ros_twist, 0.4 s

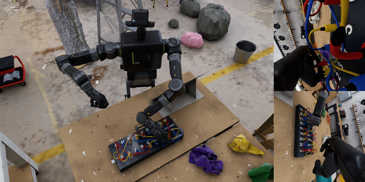R 435 -302 334, 41 -11 -91, 25 97 0, 16, tips 17 25 106, 17 69 108, 6 43 74, -10 41 66, -22 39 60. L 540 121 109, -12 80 -59, -99 -17 -2, 3, tips 18 -34 106, 19 -58 108, 6 -45 63, -10 -43 56, -22 -42 50. Base. Camera 1167 -92 1365, -64 2 -77, 7 100 -3

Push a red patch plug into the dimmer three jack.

right_twist: {linear: {x: 0.000, y: 0.000, z: 0.000}, angular: {x: 0.00, y: 0.00, z: 0.00}}
right_gripper: {position: 0.016}
right_thumb: {thumb_x: 0.000, thumb_y: 0.000, thumb_z: 0.000}
right_index: {index_x: 0.000, index_y: 0.000, index_z: 0.000}
right_middle: {middle_x: 0.000, middle_y: 0.000, middle_z: 0.000}
right_ring: {ring_x: 0.000, ring_y: 0.000, ring_z: 0.000}
right_little: {little_x: 0.000, little_y: 0.000, little_z: 0.000}
left_twist: {linear: {x: 0.001, y: -0.014, z: -0.007}, angular: {x: 0.00, y: 0.00, z: 0.00}}
left_gripper: {position: 0.000}
left_thumb: {thumb_x: 0.000, thumb_y: 0.000, thumb_z: 0.000}
left_index: {index_x: 0.000, index_y: 0.000, index_z: 0.000}
left_middle: {middle_x: 0.000, middle_y: 0.000, middle_z: 0.000}
left_ring: {ring_x: 0.000, ring_y: 0.000, ring_z: 0.000}
left_little: {little_x: 0.000, little_y: 0.000, little_z: 0.000}
cmd_vel: {linear: {x: 0.000, y: 0.000}, angular: {z: 0.000}}
